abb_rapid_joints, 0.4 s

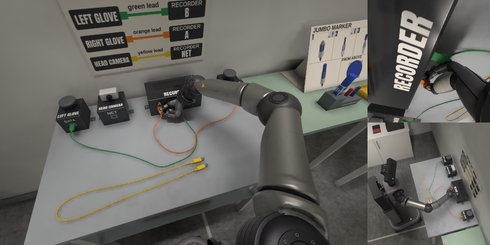R joints 97 50 63 71 139 49 -48, 621 -180 51, 58 77 -27, -32 -9 -94, 2, tips 5 36 103, 20 50 106, 7 52 107, -8 36 46. Torso joints 681. Base. Head -26 50. Camera 118 -36 570, 58 -29 -76, -44 -90 0
MoveAbsJ [96.8,49.9,62.7,71.0,138.6,48.8,-47.5], vmax, fine, tool0;
g_MoveTo 2.3;
Set_thumb [5.4,35.8,102.7];
Set_index [19.8,49.9,106.4];
Set_middle [7.3,51.5,107.0];
Set_ring [-8.3,35.8,46.5];
Set_torso [680.9];
Set_base [0.0,0.0,0.0];
Set_head [-26.3,49.7];

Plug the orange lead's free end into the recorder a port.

MoveAbsJ [96.0,47.5,63.7,65.9,139.9,52.2,-49.2], vmax, fine, tool0;
g_MoveTo 0.0;
Set_thumb [14.9,54.2,94.4];
Set_index [17.2,35.0,100.7];
Set_middle [4.5,35.2,98.8];
Set_ring [-8.3,35.8,46.4];
Set_base [0.1,0.0,0.0];
